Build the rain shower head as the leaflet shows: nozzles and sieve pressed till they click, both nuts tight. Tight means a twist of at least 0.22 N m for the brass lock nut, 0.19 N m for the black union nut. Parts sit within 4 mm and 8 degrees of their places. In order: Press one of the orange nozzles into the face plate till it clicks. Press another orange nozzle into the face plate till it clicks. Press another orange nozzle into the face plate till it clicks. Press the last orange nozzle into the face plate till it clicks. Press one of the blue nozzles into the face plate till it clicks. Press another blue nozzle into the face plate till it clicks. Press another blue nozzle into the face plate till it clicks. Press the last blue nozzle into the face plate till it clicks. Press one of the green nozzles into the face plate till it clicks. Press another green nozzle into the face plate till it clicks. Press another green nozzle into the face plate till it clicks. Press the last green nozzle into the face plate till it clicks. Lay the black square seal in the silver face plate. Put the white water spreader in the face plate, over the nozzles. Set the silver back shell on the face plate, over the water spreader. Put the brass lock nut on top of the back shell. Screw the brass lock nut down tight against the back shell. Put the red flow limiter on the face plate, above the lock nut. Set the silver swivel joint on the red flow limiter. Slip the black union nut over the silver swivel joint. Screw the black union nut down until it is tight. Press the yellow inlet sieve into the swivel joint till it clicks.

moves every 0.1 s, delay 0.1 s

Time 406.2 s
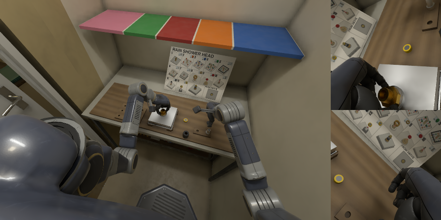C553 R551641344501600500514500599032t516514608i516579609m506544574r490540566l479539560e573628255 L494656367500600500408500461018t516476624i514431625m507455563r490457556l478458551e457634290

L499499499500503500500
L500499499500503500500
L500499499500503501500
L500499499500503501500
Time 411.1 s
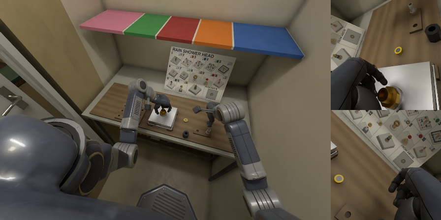C553 R551641344501600500514500599032t516514608i516579609m506544574r490540566l479539560e573628255 L494656367500600500402500478032t515486624i515421626m507457569r490460561l478460555e457632294

Lr500500502l500499503
Lr500500502l500500502
Lr500500502l500500501
L500498499r500500502
L500495499r500500502
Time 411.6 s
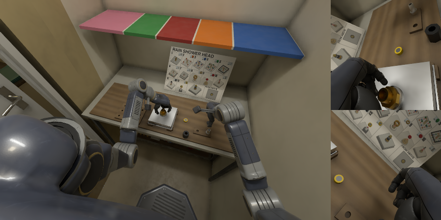C553 R551641344501600500514500599032t516514608i516579609m506544574r490540566l479539560e573628255 L494656367500600500402500478032t515486624i515421626m506457574r490460564l478461560e457632294

L500491499
L500488499
L501484499
L501481499
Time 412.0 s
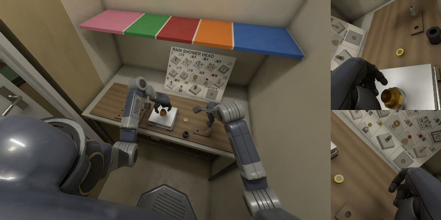C553 R551641344501600500514500599032t516514608i516579609m506544574r490540566l479539560e573628255 L494653367500600500402500478032t515486624i515421626m506457574r490460566l478461560e457632295

L500484500
L500492499
hold
hold
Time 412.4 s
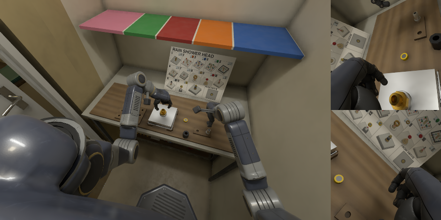C553 R551641344501600500514500599032t516514608i516579609m506544574r490540566l479539560e573628255 L494647367500600500402500478032t515486624i515421626m506457574r490460566l478461560e458630298

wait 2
L498500505500497500500t500496500i500504500
L496500513500494500500t500495500i500505500
L493499521501491500500t500495500i500505500
L491499527501488500500t500496500i500504500
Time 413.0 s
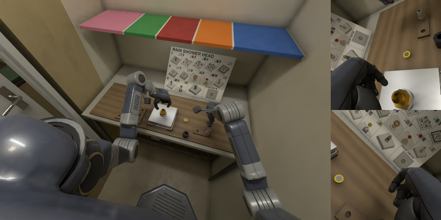C553 R551641344501600500514500599032t516514608i516579609m506544574r490540566l479539560e573628255 L493647370500600499404500474028t515483624i515424626m506457574r490460566l478461560e458630299

L490500529500486500500t500495499i500506499
L490499530500486500500t500498500i500502500
L489498530501486500500t500495499i500506499r500500499l500500499
L490499529501487500500t500501500i500499500r500500501l501500500
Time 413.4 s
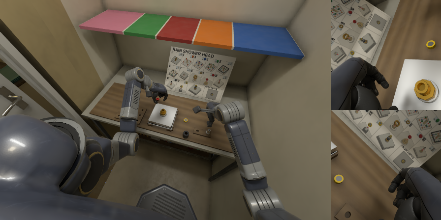C553 R551641344501600500514500599032t516514608i516579609m506544574r490540566l479539560e573628255 L489647383500600499411500455020t515478624i515429625m506457574r490460566l478461560e458627305

L491504526501489501500r500500501
L493510524501492501500t500502501
L495516522501496500500
L496520520
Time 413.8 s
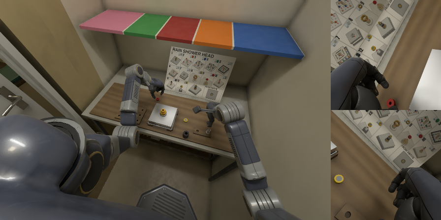C553 R551641344501600500514500599032t516514608i516579609m506544574r490540566l479539560e573628255 L485650395500600500419500441021t515479624i516428625m506457574r490460567l479461560e458623310

L496522517r500500499
L496522514
L497519508
L499514503
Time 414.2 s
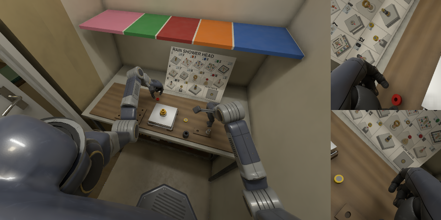C553 R551641344501600500514500599032t516514608i516579609m506544574r490540566l479539560e573628255 L483660403500600500420500440021t515479625i516428625m506457574r490460566l479461560e458619314

L500507500
hold
hold
hold
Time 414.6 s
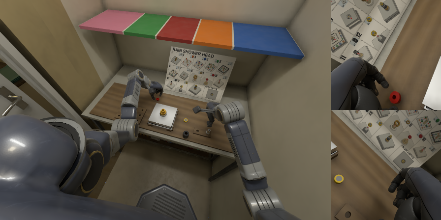C553 R551641344501600500514500599032t516514608i516579609m506544574r490540566l479539560e573628255 L483664404500600500420500440021t515479625i516428625m506457574r490460566l479461560e457619315

hold
L500502499t500497499i499501500
L501505499t500492498i500505499m500500499r500500499l500500499
L501506499t500497500i500501500m500500501r500500501l499500500
L502506499t500495499i500504499m500500499r500500499l500500499
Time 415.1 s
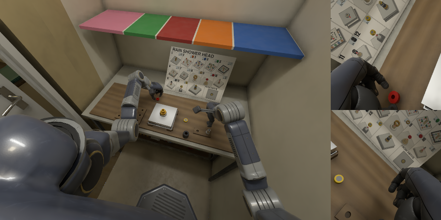C553 R551641344501600500514500599032t516514608i516579609m506544574r490540566l479539560e573628255 L483665405500600500420500440015t515474623i515431625m506457573r490460565l479461559e457619315

L502506499t500503501i500499501m500500501r500500501l500500501
L501505499
L500503499
L500501499
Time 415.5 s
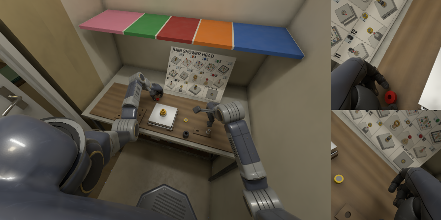C553 R551641344501600500514500599032t516514608i516579609m506544574r490540566l479539560e573628255 L484668405500600500420500440016t515475624i516430625m506457574r490460566l479461560e458619315

Lt500501500
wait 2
Lt500495500i499506500
L500500499
Lt500495500i500506500
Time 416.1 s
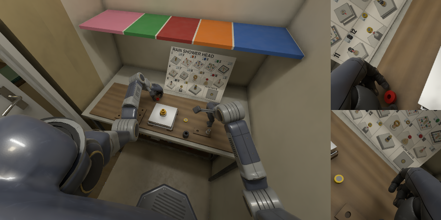C553 R551641344501600500514500599032t516514608i516579609m506544574r490540566l479539560e573628255 L484668405500600500420500440015t515474624i515432626m506457574r490460566l479461560e458619315

Lt500496500i501507500
Lt500496500i501507500
Lt500499500i500503499
L500499498t501495498i501506497m500500499r500500498l500500498
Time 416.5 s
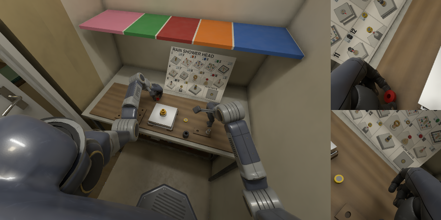C553 R551641344501600500514500599032t516514608i516579609m506544574r490540566l479539560e573628255 L484669405500600500420500440009t515471625i516437626m506457574r490460566l479461560e458619315

Lt501492497i501507497m500500497r500500497l501500497
Lt501490497i501507498
Lt501491498m500500497r500500497l501499497
Lm500500497r500500497
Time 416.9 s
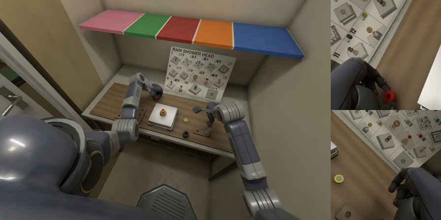C553 R551641344501600500514500599032t516514608i516579609m506544574r490540566l479539560e573628255 L484669405500600500420500440008t515471624i516438625m506457572r490460564l479461557e458619315

Lt501493499i501508498m500500497r500500497l500500498
L500498499m500500497r500500497l500500498
L500493498
L501486497t501492498m500500497r500499498l500499498
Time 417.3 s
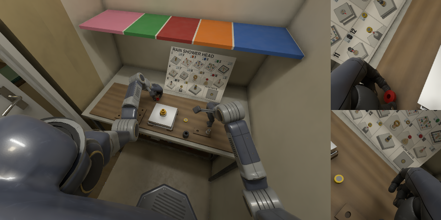C553 R551641344501600500514500599032t516514608i516579609m506544574r490540566l479539560e573628255 L484668405500600500420500440008t515471624i516438625m506456568r490460560l479461554e458619315

L500479496
L500474496
L500473494m500499498r500499499l500499499
L502475491
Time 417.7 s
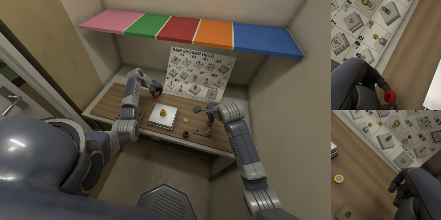C553 R551641344501600500514500599032t516514608i516579609m506544574r490540566l479539560e573628255 L484660404500600501420500440008t515471624i516438625m506456566r490459559l479460553e458620314

L504481484
L506487478
L507490475
L508489474
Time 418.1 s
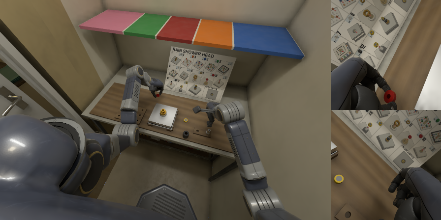C553 R551641344501600500514500599032t516514608i516579609m506544574r490540566l479539560e573628255 L486651396500600501420500440009t515471624i516438625m506455564r490458558l479459552e458622311

L508489474
L508489474
L508489475
L509491475
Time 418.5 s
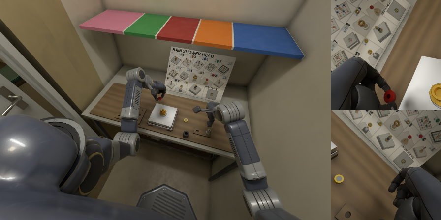C553 R551641344501600500514500599032t516514608i516579609m506544574r490540566l479539560e573628255 L489647385500600501420500440009t515471624i516438625m506455564r490458558l479459552e459627304

L508495473
L507498472
L507501472
L506503475
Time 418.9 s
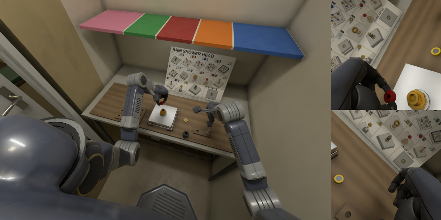C553 R551641344501600500514500599032t516514608i516579609m506544574r490540566l479539560e573628255 L492645374500600501420500440009t515471624i516438625m506455564r490458558l479459552e459631296

L504506483
L502507491
L501505496
hold
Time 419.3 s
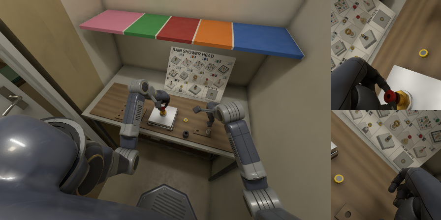C553 R552637341501600500514500599032t516514608i516579609m506544574r490540566l479539560e573624252 L494644365500600500420500440009t515471624i516438625m506455564r490458558l479459552e459630286

Lt502492498i500507498r499499499
hold
hold
hold
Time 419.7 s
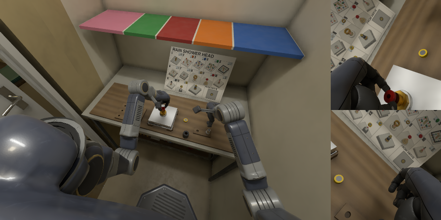C553 R551641344501600500514500599032t516514608i516579609m506544574r490540566l479539560e573628255 L494648367500600500420500440009t516471624i515438625m506455564r490458557l478459552e458634289

L500500499
L499501499
L499502498
L499502498
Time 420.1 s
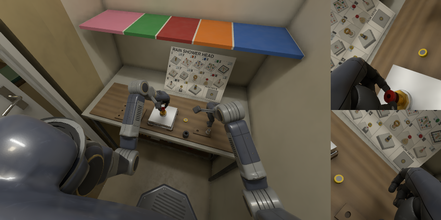C553 R551641344501600500514500599032t516514608i516579609m506544574r490540566l479539560e573628255 L494648368500600500420500440009t516471624i515438625m506455564r490458557l478459552e458634289

L500501499
L500501499
L500501499
L500501499
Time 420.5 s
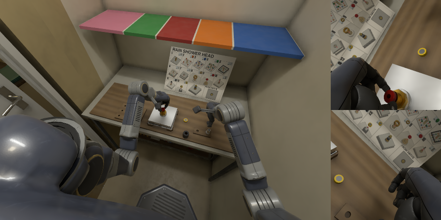C553 R551641344501600500514500599032t516514608i516579609m506544574r490540566l479539560e573628255 L494649367500600500420500440009t516471624i515438625m506455564r490458557l478459552e458634288

hold
L500500499
L499501499
L499502499
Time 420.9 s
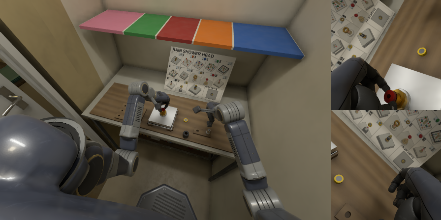C553 R551641344501600500514500599032t516514608i516579609m506544574r490540566l479539560e573628255 L494650367500600500420500440009t516471624i515438625m506455564r490458557l478459552e458634288

hold
L500501499
L499502499
L500499499
L500499499
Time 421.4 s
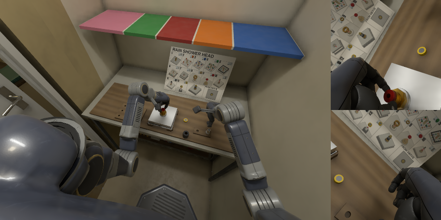C553 R552637341501600500514500599032t516514608i516579609m506544574r490540566l479539560e573624252 L494647364500600500420500440008t516470624i515438625m506455564r490458557l478459552e458631284

hold
Lt499493498
hold
hold
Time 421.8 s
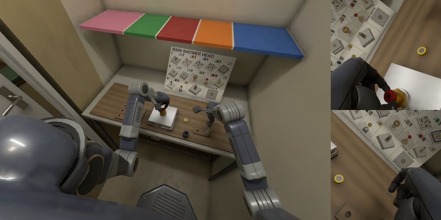C553 R551641344501600500514500599032t516514608i516579609m506544574r490540566l479539560e573628255 L494650367500600500420500440008t516470624i515438625m506455564r490458557l478459552e458634288

hold
Lt500496499i500503499
L499500499t501500500i500499500
Lt500502500i500498500
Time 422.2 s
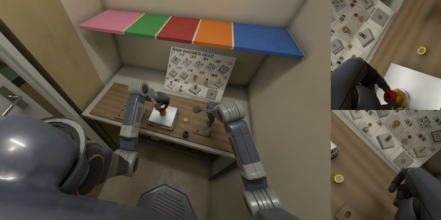C553 R551641345501600500514500599032t516514608i516579609m506544574r490540566l479539560e573628255 L494650367500600500420500440009t515471624i515438625m506455564r490458557l478459552e458634288

Lt500503500i500497500
Lt500504500i500497500
Lt500506500i500493500m500500502r500500502l500500502
Lt500504500m500499504r500501504l500501504
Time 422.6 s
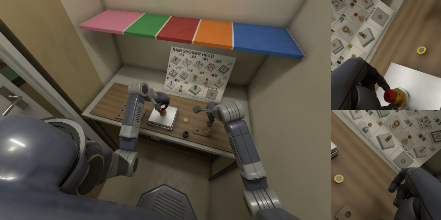C553 R551641344501600500514500599032t516514608i516579609m506544574r490540566l479539560e573628255 L493651367500600500420500440014t515474624i515434625m506455564r490458557l478459552e458634287

Lm500501507l500501503
Lm500501507
Lm500502504r500500502l500500502
Lm500500502
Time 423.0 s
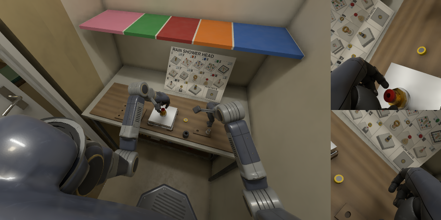C553 R551641344501600500514500599032t516514608i516579609m506544574r490540566l479539560e573628255 L493650367500600500420500440020t515477624i515429625m506456572r490459561l478460555e458634287

Lm500500502r500500502
Lr500500502l500500502
Lr500500502
L500498499
L500496498r500501501l501501501
L500493498r500501502l501501501
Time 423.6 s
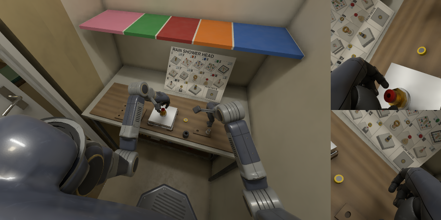C553 R551641344501600500514500599032t516514608i516579609m506544574r490540566l479539560e573628255 L494650367500600500420500440020t515478624i515428625m506457574r490459565l478460559e458634287

L501491498r500501501
L501488499
L500485499
L500488499
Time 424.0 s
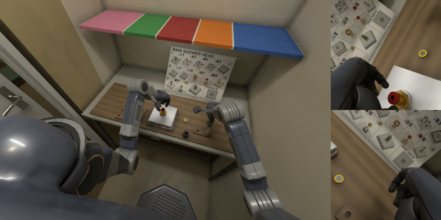C553 R551641344501600500514500599032t516514608i516579609m506544574r490540566l479539560e573628255 L494646367500600500420500440020t515478624i515428625m506457574r490460566l479461560e458634289

L500494499
hold
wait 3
L500500498
hold
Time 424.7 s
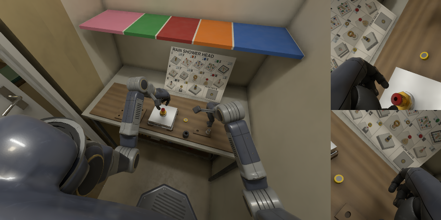C553 R551641344501600500514500599032t516514608i516579609m506544574r490540566l479539560e573628255 L494644367500600500420500440020t515478624i515428625m506457574r490460566l479461560e459633291

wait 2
Rt500500501i499501502
Rt501495508i498507509
Rt503486514i499517514
Rt498479513i500522511
Rt497481507i501517505
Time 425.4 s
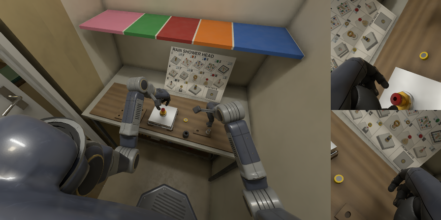C553 R551641344501600500514500599043t517509617i514589619m506544574r490540566l479539560e573628255 L494644367500600500420500440020t515478624i515428625m506457574r490460566l479461560e459633290

Rt501488501
Rt501494499
Rt500497499
hold
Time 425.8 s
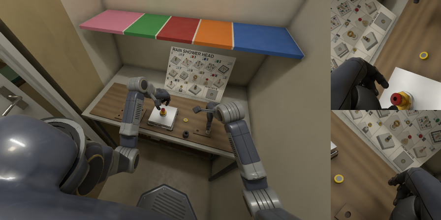C553 R551641344501600500514500599069t516490624i515605624m506544574r490540566l479539560e573628255 L494644367500600500420500440020t515478624i515428625m506457574r490460566l479461560e459633290

hold
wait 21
R501500498t500514502i500492501 L497499501500501500500
R501501498t500518502i500488501 L492498504500504500500
R502502497i500489500 L486497507500508500500
